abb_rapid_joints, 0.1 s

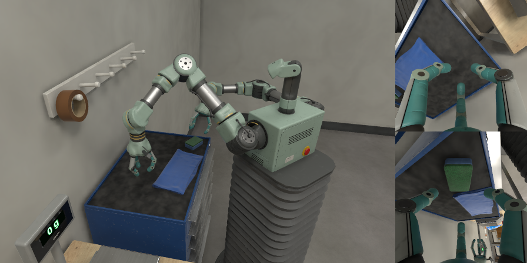R joints 88 9 -90 71 -91 80 48, 535 103 114, -14 50 -85, -95 17 26, 97, tips 0 -57 147, 49 28 147, -49 29 147. L joints 134 12 105 112 35 66 -4, 262 560 193, 0 0 -100, -50 87 0, 45, tips 0 30 147, 26 -16 147, -26 -15 146. Torso joints 468. Camera -624 885 918, 71 -49 -51, -56 -83 1
T_ROB_R: MoveAbsJ [88.5,9.4,-90.0,71.3,-91.1,79.6,48.4], vmax, fine, tool0;
T_ROB_R: g_MoveTo 97.3;
T_ROB_R: Set_thumb [0.0,-56.8,147.0];
T_ROB_R: Set_index [48.9,28.3,146.9];
T_ROB_R: Set_middle [-48.9,28.6,146.7];
T_ROB_L: MoveAbsJ [134.0,11.9,105.3,112.0,34.6,65.8,-4.0], vmax, fine, tool0;
T_ROB_L: g_MoveTo 44.7;
T_ROB_L: Set_thumb [0.0,30.1,146.7];
T_ROB_L: Set_index [26.4,-15.5,146.9];
T_ROB_L: Set_middle [-26.2,-15.3,146.1];
Set_torso [467.6];

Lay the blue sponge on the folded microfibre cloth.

T_ROB_R: MoveAbsJ [87.2,8.6,-90.3,70.6,-91.7,78.4,48.6], vmax, fine, tool0;
T_ROB_R: g_MoveTo 97.7;
T_ROB_R: Set_thumb [0.0,-57.0,147.0];
T_ROB_R: Set_index [49.0,28.0,146.7];
T_ROB_R: Set_middle [-49.2,28.9,146.7];
T_ROB_L: MoveAbsJ [134.0,11.9,105.2,111.9,34.5,65.9,-4.0], vmax, fine, tool0;
T_ROB_L: g_MoveTo 44.6;
T_ROB_L: Set_thumb [0.0,30.5,147.1];
T_ROB_L: Set_index [26.1,-15.5,146.8];
T_ROB_L: Set_middle [-26.8,-15.3,146.5];
